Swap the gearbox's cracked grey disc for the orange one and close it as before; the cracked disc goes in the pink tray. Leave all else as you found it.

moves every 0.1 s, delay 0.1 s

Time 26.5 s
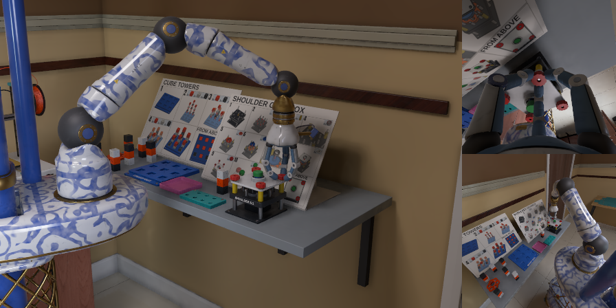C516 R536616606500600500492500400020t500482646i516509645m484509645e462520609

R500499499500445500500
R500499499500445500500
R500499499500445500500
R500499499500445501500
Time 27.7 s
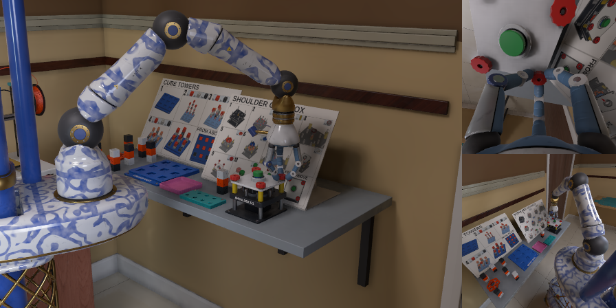C516 R536616606500600500570500572020t500482646i516509646m485509645e465517591

R500499498500445500500
R500499499500446500500
R500499499500445500500
R500499498500445500500
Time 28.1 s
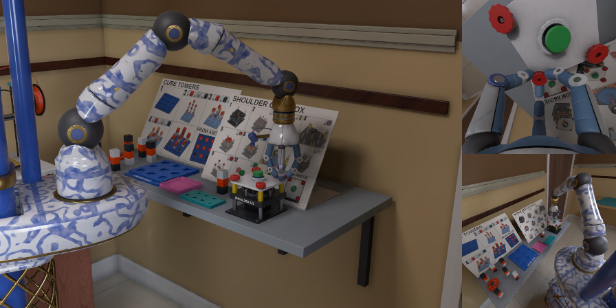C516 R536615606500600500495500600020t500482645i516510646m485510646e466517586

R500499498500445500500
R500500498499445500500
R500499498499446500500
R499499498500445500500
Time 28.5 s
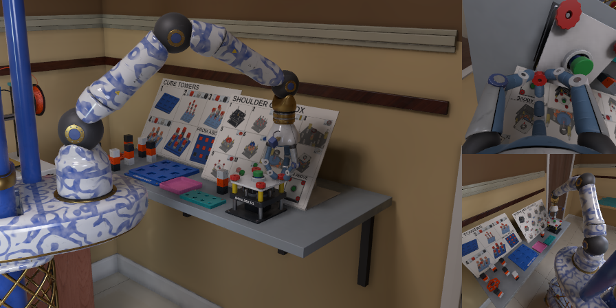C516 R536615606500600500423500564020t500483645i516510646m484510646e467518580

R499500498500445500500
R500500498500445500500
R500500498500449501500t500507497i490492494m512494494
R500500498500463500500t500503499i497497498m504498498e503506486
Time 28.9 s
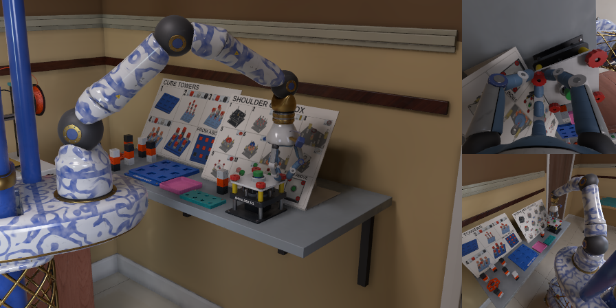C516 R536615606500600500401500489020t500482645i515510646m483509646e469520574

R500500498500483500500t500499500i501500500m500501500e503505487
R500500498500515500500i502501500m500501500
R500500499500542500500t500499499i503501500m500502500
R499500500500554500500t500498499i503502500m500501499
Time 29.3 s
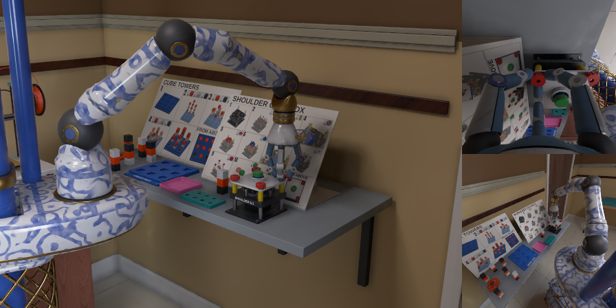C516 R536615606500600500401500483024t500480646i516510646m480511647e469520573

R500500500500556500500t500495500i505503500m496501499
R500500500500556500500t500494501i505503501m496501500
R500500501500556500500i505502501m496502500
R499500500500556500500t500497501
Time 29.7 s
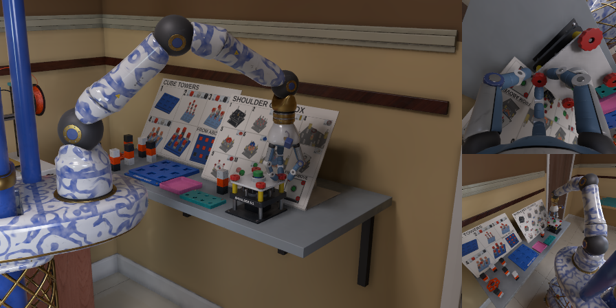C516 R536615606500600500421500562034t500475646i521513646m478513646e467518579

R500500500500555500500m499501500
R500499500500556500500
R500499501500556500500
R500500500500556500500
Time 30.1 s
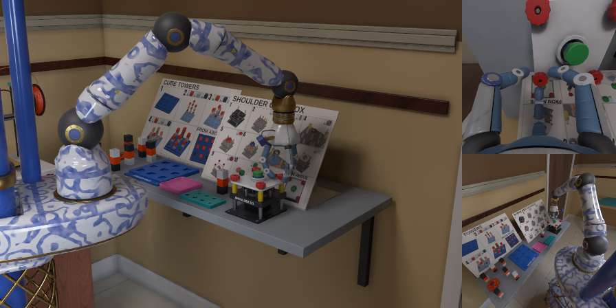C516 R536615606500600500492500600038t500473647i523514646m476514646e466517585

R500500500500555500500
R500500500500555500500
R500499500500556500500
R500499500500556500500
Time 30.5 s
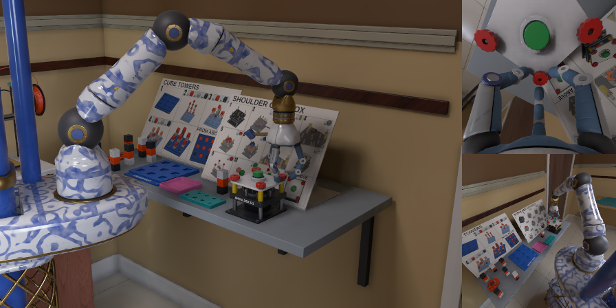C516 R536615606500600500568500573038t500473647i523514646m476514646e465517591

R500500500501555500500
R500500500500555500500
R500500500500555500500
R500500501500556500500
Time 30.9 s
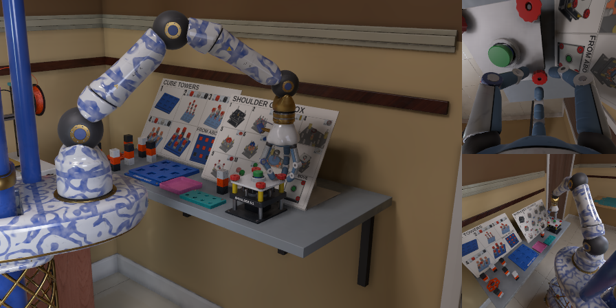C516 R536615606499600500600501499038t500473647i523514646m476514646e464517596

R499500500500556500500
R500500500500555500500
R500500500500555500500
R500500500500556500500
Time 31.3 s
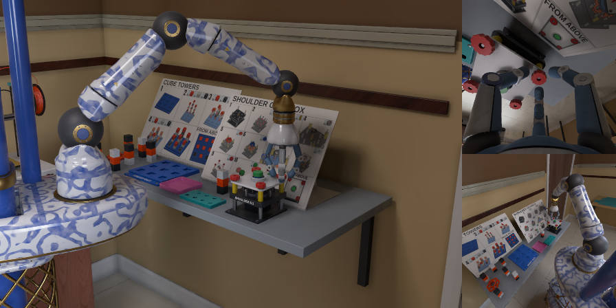C516 R536615606499600500567501426038t500473647i523514646m476514646e463518602

R499499501500556500500
R499499501500556500500
R500500500499555500500
R500500500499555500500
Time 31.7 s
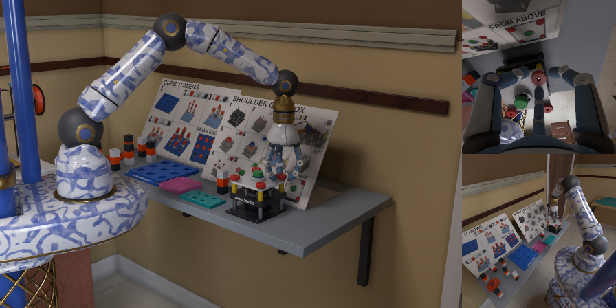C516 R536615606499600500490500401038t500473647i523514646m476514646e462519607

R500500500500556500500t500503500i498498500m502499500
R500500500500555500500t500502499i498498499
R500500500500555500500t500506498i493496497m507496498
R500500501500555500500t500504500i497498500m503498500
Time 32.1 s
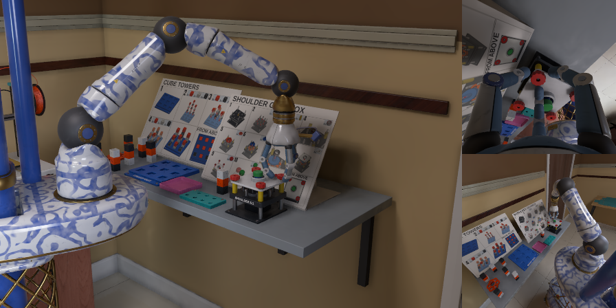C516 R536615606500600500420500440034t500476646i521512646m477513646e462522613

R500500500500552500500i498499501m503498501
R500500500500533500500t500502501i499499502m502499501
R499500500500512500500t500504501i497498501m503498501
Ri496498500m504497500
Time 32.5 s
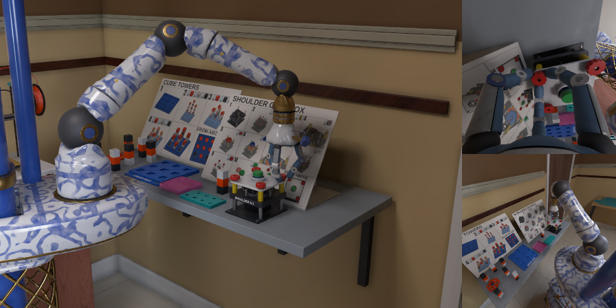C516 R536615606500600501400500496026t500479646i518510647m481511647e461524617

R500500500t500504498i495497497m505497497
R500500500499496500500t500508495i489494494m511494494
R500500500499477500500t500512493i485491491m515491491
R500499500500457500500
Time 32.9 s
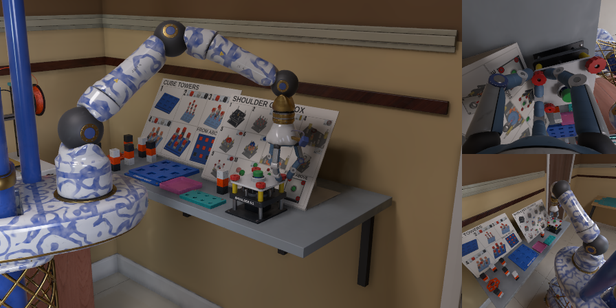C516 R536615606500600500400500490022t500481646i516509646m483509646e461523616

R500499499500447500500
R500499500500445500500m514493492
R500499500500445500500i488491493m515494493
R500499499500445500500i488490493
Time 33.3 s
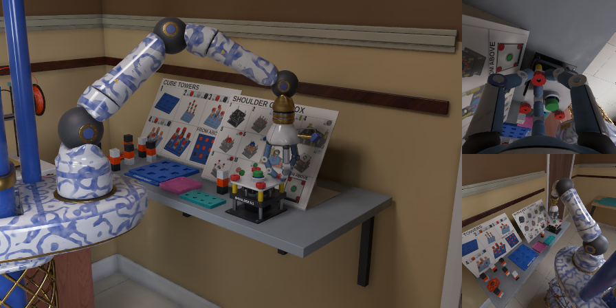C516 R536616606500600500436500423021t500481646i515510646m483508645e462520610

R500499499500445500500
R500499499500445500500
R500499499500446500500
R500499499500445500500
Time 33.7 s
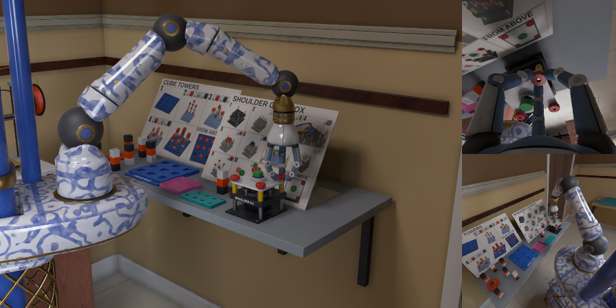C516 R536615606500600500512500401021t500481646i516509646m484509646e463518604

R500499499500445500500
R500499499500445500500
R500499499500445500500
R500499499500446501500
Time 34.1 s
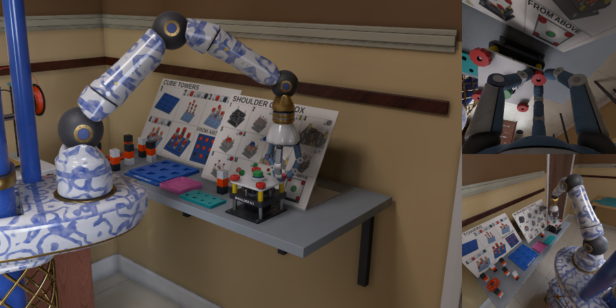C516 R536615606500600500581500441021t500481646i516509646m484508646e463517599

R500499499500445501500
R500499499500445500500
R499499499500445500500
R500499498500445500500
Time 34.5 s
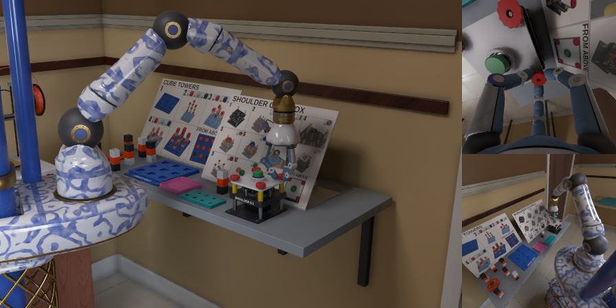C516 R536615606500600500598500519021t500481646i516509646m484509646e464516593

R500499498500445500500
R500499498500445500500
R500499499499446500500i486490492
R500499499499445500500
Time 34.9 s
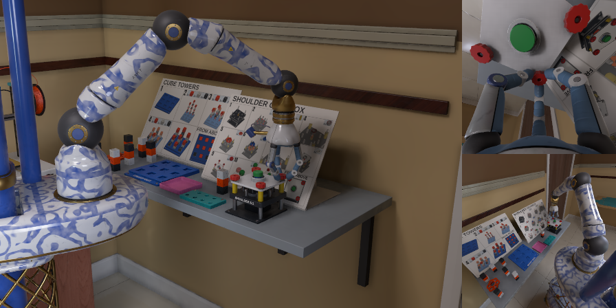C516 R536615606500600500553500585021t500482645i517509646m485510646e465517587

R500499498500445501500
R500499498500445501500
R500499498500446500500
R500499498500446500500
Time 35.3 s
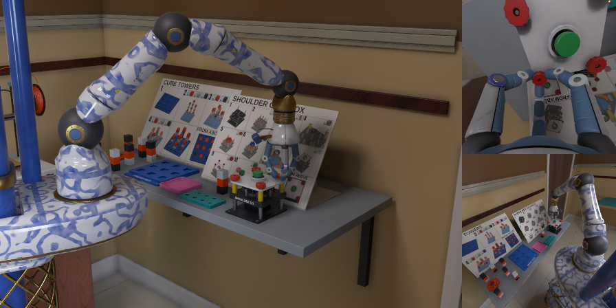C516 R536615606500600500475500597021t500482645i516510646m484510646e467518582

R500499498500445500500
R500499498500445500500
R500500498500445500500
R500500498499445500500
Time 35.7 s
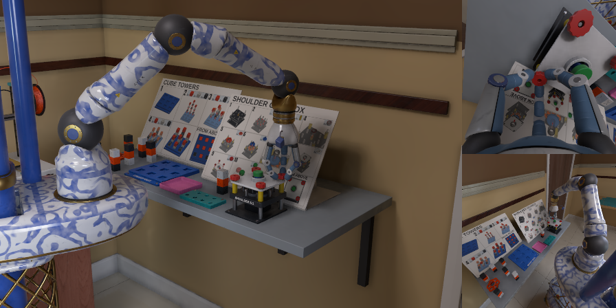C516 R536615606500600500412500548021t500482645i516510646m484510646e468519576

R500499498499445500500t500509496i488488492m515492492
R500500498500448500500t500507497i491491494m512494494
R500500498500463500500t500503499i497497498m504498498
R500500498500484500500t500500499i501501500m500501500e502504491
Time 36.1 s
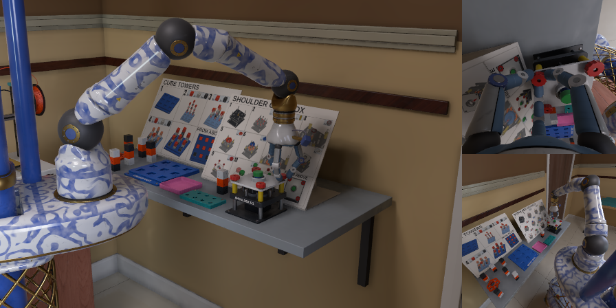C516 R536615606500600500404500473021t500481646i515509646m482509646e469521571

R500500499500515500500t500499499i502501500m500502500
R499500499500542500500t500499500i503501501m500502500e498498505
R499500499500554500500t500498500i503502500m500501499
R500500500500556500500t500495500i505503500m497502499
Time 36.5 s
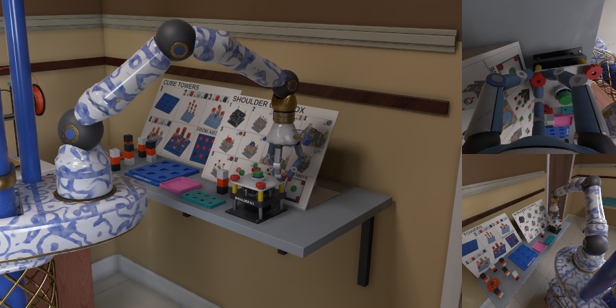C516 R536615606500600500400500504026t500480645i517510646m480512647e469520572

R500500501500556500500t500494500i505503500m496502499
R500500501500556500500t500495501i505502501m496501500
R500499500500556500500m498501501
R500499500500555500500
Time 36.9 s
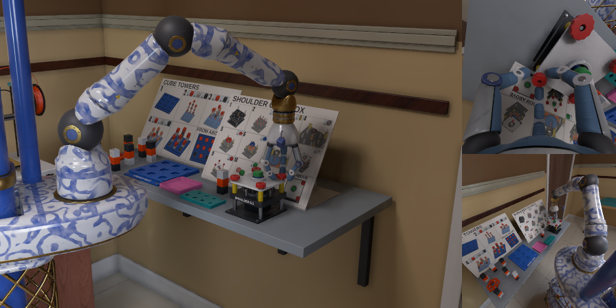C516 R536615606500600500436500577036t500474646i522513646m477514646e467518578

R500500500500555500500
R500500500500556500500
R500500501500556500500m500499500
R500500501500555500500
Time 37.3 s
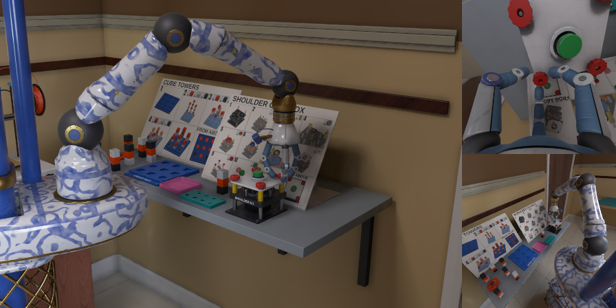C516 R536615606500600500513500599038t500473646i523513647m476514647e466517584

R500499500500555500500
R500499500500556500500
R500500500500556500500
R500500500500555499500
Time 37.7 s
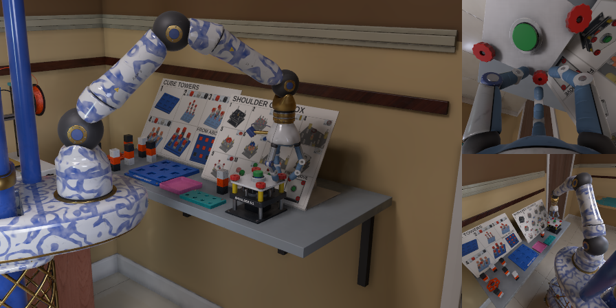C516 R536615606499600500582500557038t500473646i523513647m476513647e465517590

R499500500500556499500
R499499500500556500500
R500499500500555500500
R500500500500555500500
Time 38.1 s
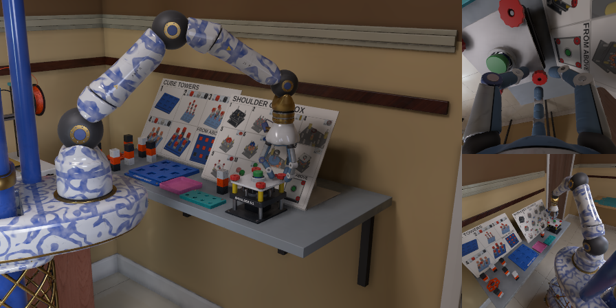C516 R536615606500600500598500478038t500473646i523513647m476513647e464517595

R500500501500556500500
R500500501500556500500
R500500500500555500500
R500500500500555500500
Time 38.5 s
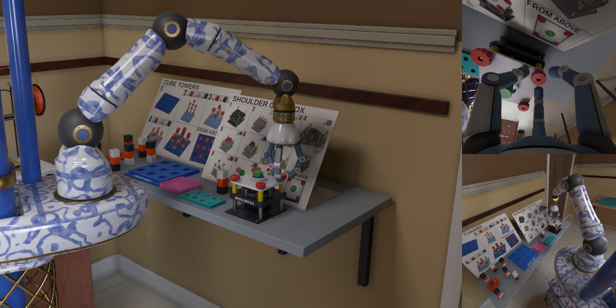C516 R536615606499600500550500413038t500473646i523513647m476513647e463518601

R500500500500555499500
R500500500500555499500
R499500500500556500500
R500500500500555500500t500502500i498499500m503499500
